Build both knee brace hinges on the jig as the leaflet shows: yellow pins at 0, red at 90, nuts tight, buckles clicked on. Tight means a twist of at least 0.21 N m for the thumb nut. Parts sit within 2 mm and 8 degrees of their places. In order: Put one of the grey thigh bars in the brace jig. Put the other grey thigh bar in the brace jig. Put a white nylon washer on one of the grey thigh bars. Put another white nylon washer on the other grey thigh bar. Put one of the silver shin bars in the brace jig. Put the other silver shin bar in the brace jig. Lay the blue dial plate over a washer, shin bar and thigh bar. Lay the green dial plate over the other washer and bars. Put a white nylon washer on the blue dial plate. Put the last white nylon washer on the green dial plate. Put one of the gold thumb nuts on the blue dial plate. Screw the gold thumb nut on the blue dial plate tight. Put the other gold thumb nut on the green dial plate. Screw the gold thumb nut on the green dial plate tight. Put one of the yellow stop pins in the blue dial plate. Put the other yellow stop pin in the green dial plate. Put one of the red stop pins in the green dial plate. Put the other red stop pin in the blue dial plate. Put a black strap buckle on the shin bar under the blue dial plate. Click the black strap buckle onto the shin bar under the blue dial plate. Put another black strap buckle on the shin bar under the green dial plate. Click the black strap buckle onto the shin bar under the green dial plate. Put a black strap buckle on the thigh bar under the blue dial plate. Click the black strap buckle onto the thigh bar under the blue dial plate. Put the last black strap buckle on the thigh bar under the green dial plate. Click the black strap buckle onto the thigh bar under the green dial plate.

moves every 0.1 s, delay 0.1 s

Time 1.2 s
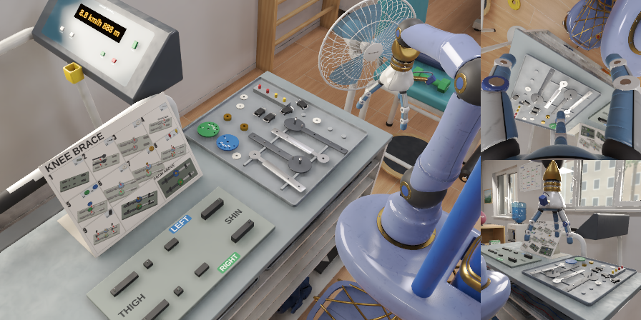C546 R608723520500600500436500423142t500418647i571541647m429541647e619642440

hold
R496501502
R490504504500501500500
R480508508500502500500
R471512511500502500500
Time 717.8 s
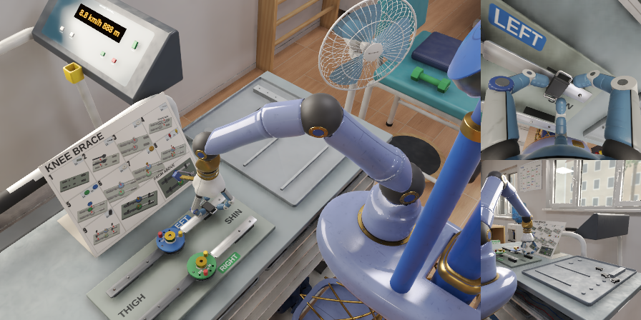C546 R479774464500600500565500576042t500471633i525515632m475515633e542666443

hold
Rt500504500i497498500m503498500
Rt500503499i497498499m503498499
Rt500501500i499499500m501499500
Ri499500500m501499500
Rt500502498i496498498m504498498
Rt500505497i493496496m507496496
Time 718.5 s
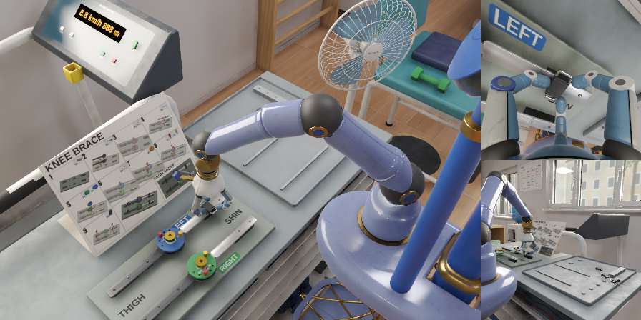C546 R479774464500600500565500576037t500474633i523513632m477513632e542666443

Rt500506497i492495496m508495496
Rt500506498i494496498
hold
Rt500504499i498498500m501497500
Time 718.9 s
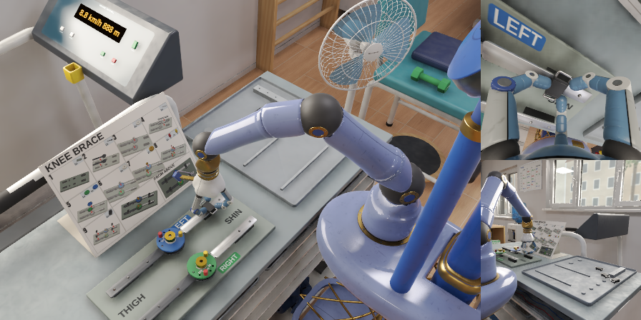C546 R479774464500600500565500576029t500475632i519512631m483512630e542666443

Rm500497500
Ri498497499
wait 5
Rt500505498m499496500
hold
hold
Rt500506497i497496498m500495499
Rt500506496i496495497m501494498
Rt500507496
hold
R500500499t500506497m501494499
hold
hold
R500499500
hold
hold
R500499499
R499498500
R500498500t500507496m500494499
hold
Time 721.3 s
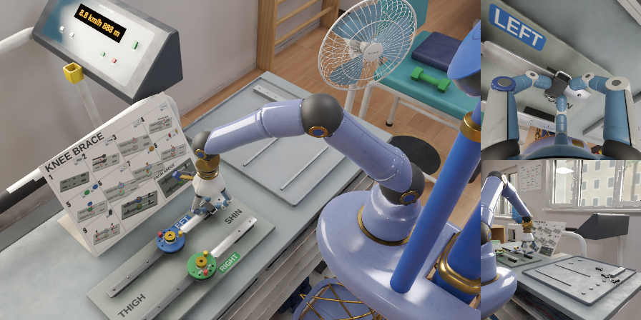C546 R479774464500600500565500576029t500476632i519511631m482511632e542666443

hold
Rt500506497i498496499m500495499
Rt500505497i500496499m499497499
hold
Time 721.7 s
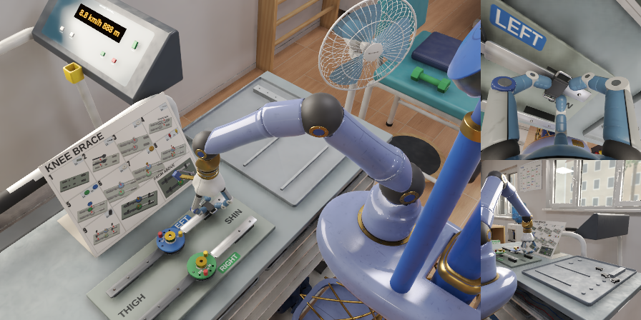C546 R479774464500600500565500576028t500476632i518511631m482511632e543666443

hold
R500499500
hold
R500498500
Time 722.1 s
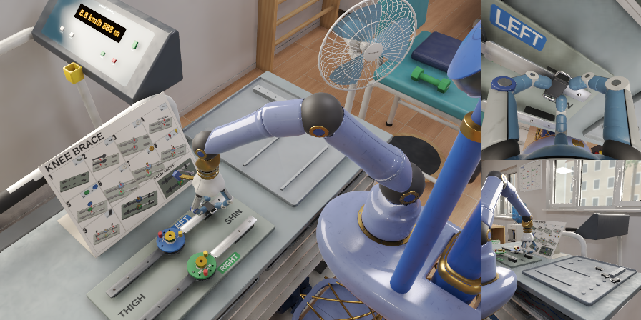C546 R479774464500600500565500576029t500476632i519511631m482511631e543666443

R500498500
R500498500
R500498500
R500497500
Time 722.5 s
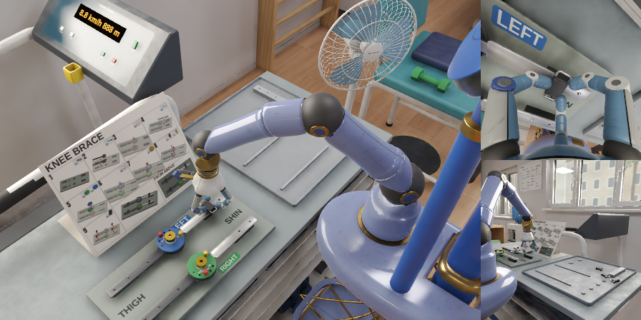C546 R479773464500600500565500576029t500476632i519511631m482511631e543666443

R500497500
R500498500
R500498500
hold
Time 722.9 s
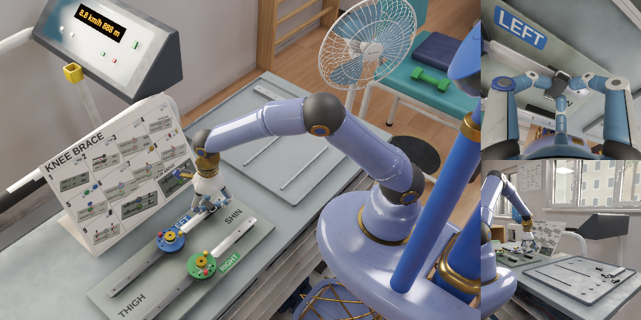C546 R479772464500600500565500576029t500476632i519511631m482511631e543665443

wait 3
R501501500
hold
R501502500
R500502500
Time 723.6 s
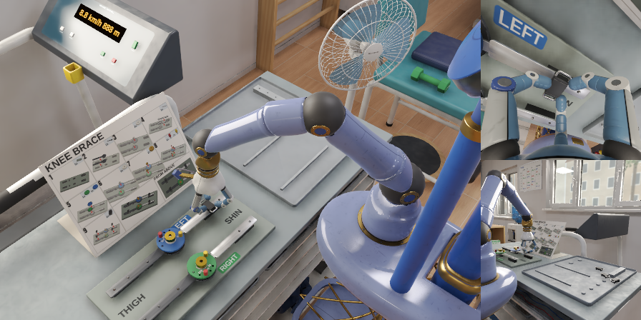C546 R479772464500600500565500576029t500476632i519511631m482511631e543665443

R500502500
hold
R500501500
R500501500
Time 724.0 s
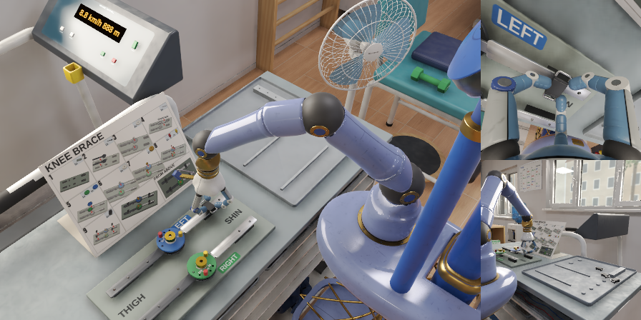C546 R479773464500600500565500576029t500476632i519511631m482511631e543666443

R500501500
R500502500
Rt500506496
R500499500t500507495i498496499m500496499
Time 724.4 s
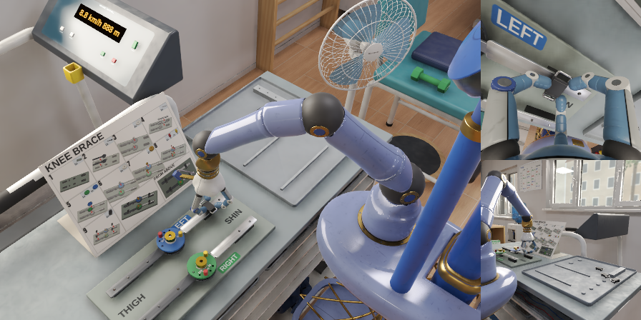C546 R479773464500600500565500576029t500476632i519511630m482511631e543666443

hold
Rt500507496
hold
hold
hold
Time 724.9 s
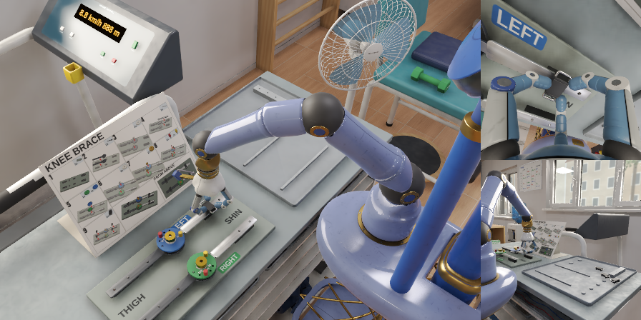C546 R479773464500600500565500576029t500476632i519511631m482511631e543666443

Rt500505497i500497499m499497500
R500501500
Rt500506497
R500501501i499497500
hold
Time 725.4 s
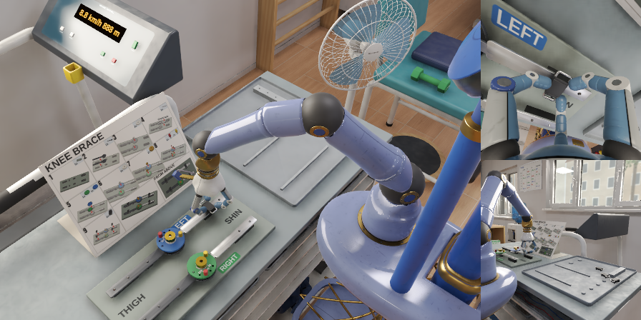C546 R479773464500600500565500576029t500476632i519511630m482511631e543666443

hold
Rt500507496i498496499m500496499
Rt500508496m501495499
Ri498495499
Rt500507496
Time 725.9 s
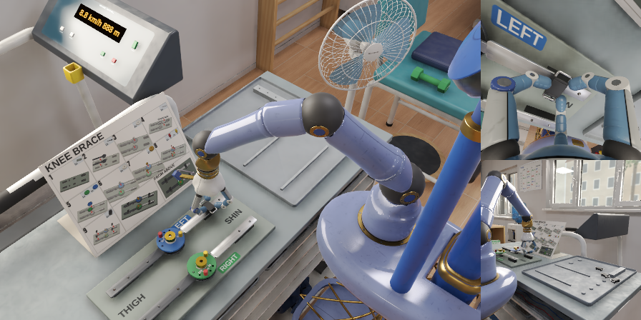C546 R479773464500600500565500576029t500476632i519511630m482511631e543666443

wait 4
Rt500504497i499497499m500497499
R500500501t500501500i500499500m500499500
Rt500499500i501500500m499500500
Rt500498500i502501500m498501500
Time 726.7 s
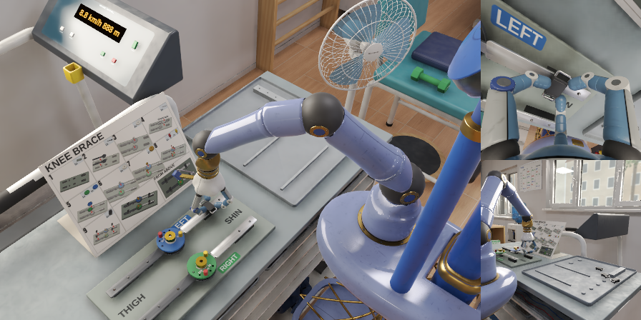C546 R479773464500600500565500576029t500475632i519510631m482510631e543666443

hold
hold
Rt500498500i502502500m498502500
Ri503502501m497502501
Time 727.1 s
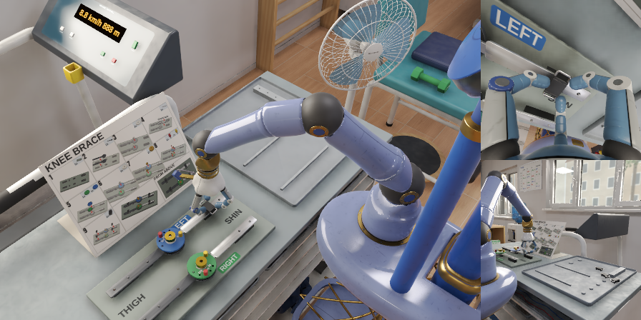C546 R479773464500600500565500576033t500473632i520511631m480511631e543666443

R500499500m497502501
Ri502501501
Ri502501501
Rm499501500
R500498500
R500495500
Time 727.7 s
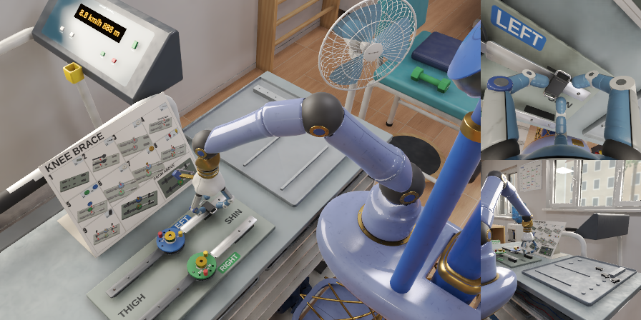C546 R479773464500600500565500576039t500471632i524514632m477514632e543666443

R500493499t500501501i500500501m500500501
R499492498
R498494497t500501500i499500500m500499500
R498496498t500503498i496498498m504498498
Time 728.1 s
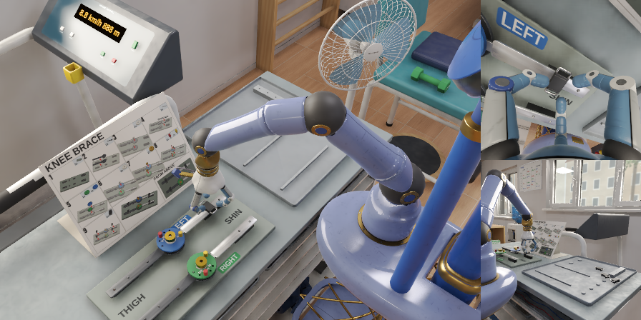C546 R479770464500600500565500576040t500472633i524514633m476514633e544665443

R499498499t500501500i499500500m501499500
hold
hold
R500501499t500504500i497498500m503498500
Rt500507500i493496500m507496500
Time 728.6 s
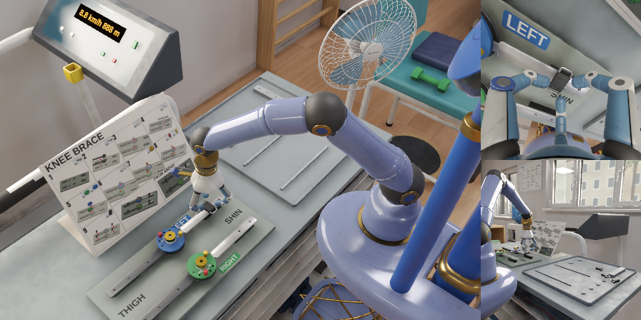C546 R478769463500600500565500576037t500473633i523513633m478513633e544665442

R500502499t500511500i490494500m510494500
R500502499t500503500i496497500m504498500
R500502499t500502500i496497500m505497500
Rt500502500i495497500m505497500
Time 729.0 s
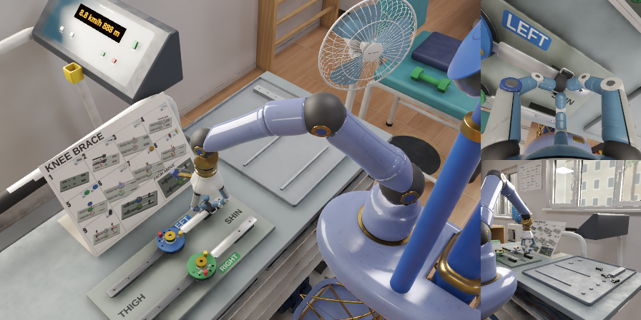C546 R478770463500600500565500576019t500482633i515509633m485508633e544665442

hold
Rt500504500i495498500m505497500
Rt500505500i495497500m505497500
Rt500505500i495497500m505497500
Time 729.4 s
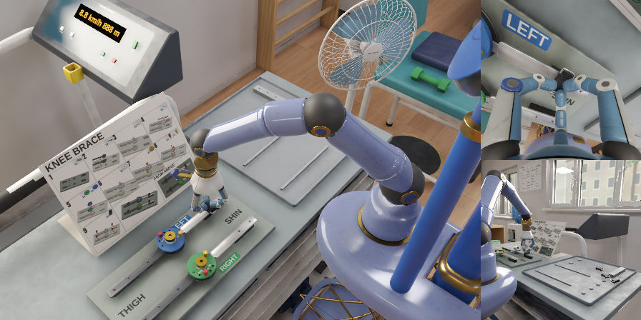C546 R478770463500600500565500576008t500485633i510506633m491505633e544665442

Rt500505500i495497500m505497500
Rt500505499i496498499
R500500500t500505500m503499499
R500501500t500506499
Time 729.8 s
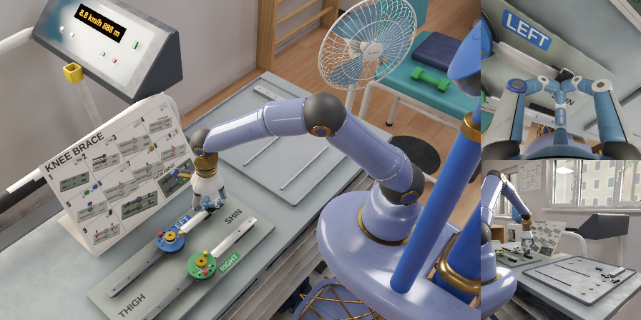C546 R478770463500600500565500576000t500491633i507503634m494503634e544665442

R500502500t500505497i492496494m508496494
R500502500t500510491i484491486m516491485
R500502500t500516486i477486477m523487476
R500502500t500517485i476486474m524486474
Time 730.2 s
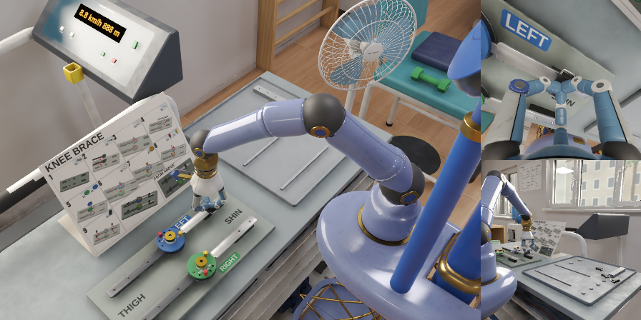C546 R478771463500600500565500576000t500493632i505503633m495503633e543666442

R500502500
Ri476487475
R500501500
hold
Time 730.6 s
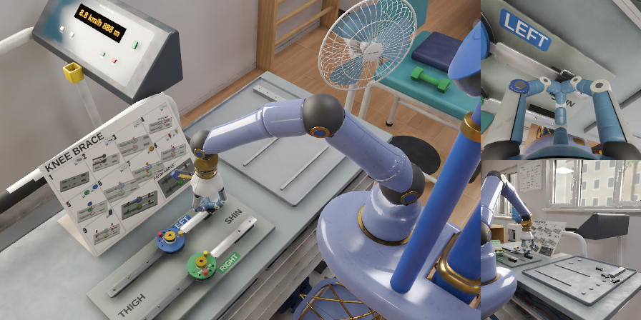C546 R478772463500600500565500576000t500493632i505503633m495503633e543666442

hold
R500502500
R500505500
R500507500
R500508500
R500509500i476487476
hold
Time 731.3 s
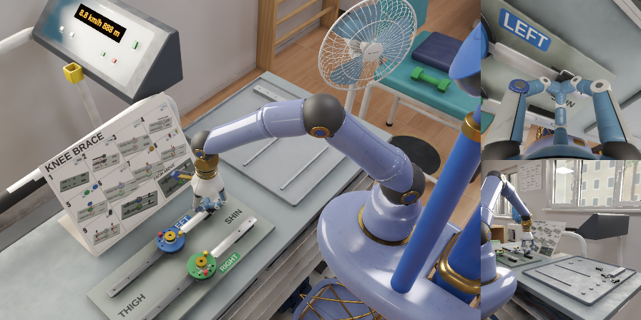C546 R478772463499600500565500576000t500493632i505502632m495502632e543666442

R500510500
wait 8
R499511500
hold
hold
R500509500
R500508500499501499500i477487477m523487477
R500506500t500511491i483491484m517491484
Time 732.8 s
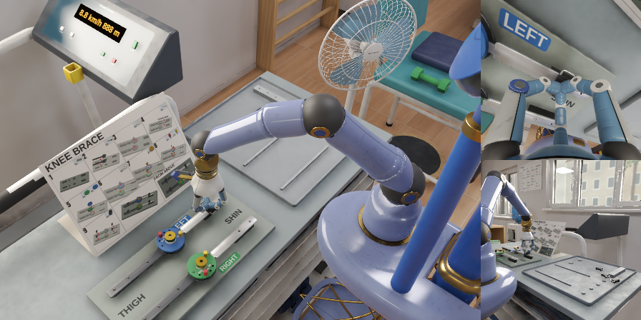C546 R478772463500600500565500576000t500493632i505502632m495502632e543666442

R500504501500500499500t500504497i493497494m507497494
R501502502t500493501i506504500m494504500
R502502503t500497501i503503501m497503501
R503502503t500493501i507505501m493505501
